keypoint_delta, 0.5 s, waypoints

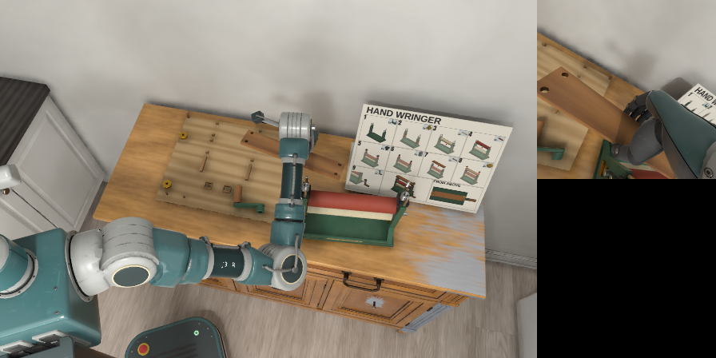R 50 1021 647, -11 98 -19, 35 22 91, 50, tips 16 15 124, 21 80 125, 4 80 125, -13 80 121, -28 76 109. Base. Camera 1256, -2 88 48, 100 2 0

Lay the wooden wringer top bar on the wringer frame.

R595441427522511526501495504t499526495i500485498m500492499r500496500l500500500 B500500500
